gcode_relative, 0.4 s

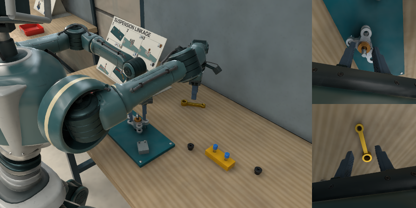R 624 -212 69, 0 0 -100, -92 -38 0, 48. L 346 -123 74, 0 0 -100, -70 71 0, 38. Base. Camera -222 -638 687, 65 49 -59, 60 -80 -1

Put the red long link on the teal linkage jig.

T2 G91 G1 X0.0 Y-0.2 Z31.8 A0.0 B0.0 C2.7 S37.9
